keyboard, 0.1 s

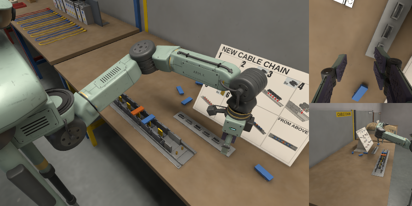R 222 556 398, -1 100 0, 47 0 88, 46. Base. Camera 643, -2 67 74, 100 4 0

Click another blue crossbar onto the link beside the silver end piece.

> d19 s12 e5
